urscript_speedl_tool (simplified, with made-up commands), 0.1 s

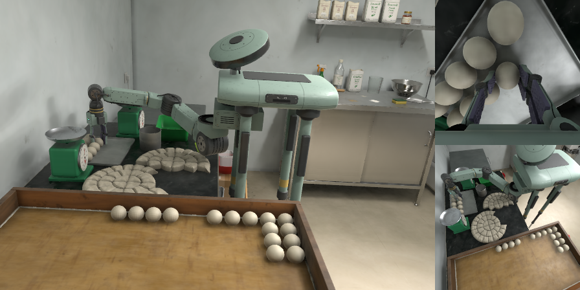R -549 683 1720, 0 100 0, 71 0 70, 44. Base. Camera 717, 2 36 93, 100 -6 0

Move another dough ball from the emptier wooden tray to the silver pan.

speedl(in_tool([0.000, 0.003, 0.007, 0.00, 0.00, 0.00]), a=5)
rq_move(128)
set_base([0.000, 0.000, 0.00])
